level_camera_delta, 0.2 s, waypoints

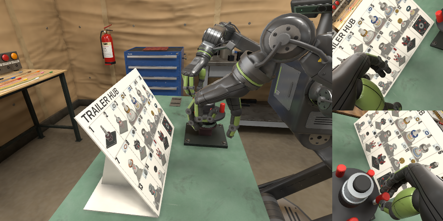R 109 253 689, 4 100 -5, -81 0 -59, 10, tips 15 34 124, 24 59 126, 6 59 125, -10 43 56, -22 41 51. L 104 221 370, 1 100 0, 83 0 -55, 60, tips 15 -9 124, 24 -84 125, 6 -84 125, -10 -41 66, -22 -39 60. Base. Camera 423, -1 43 90, 100 2 0

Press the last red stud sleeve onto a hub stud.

R500503500501500501490t500512496i499493498m500495498r500500500l501499501 L500500500500500500499t500500500i500500500m500501500r500500500l500500500 B500500500
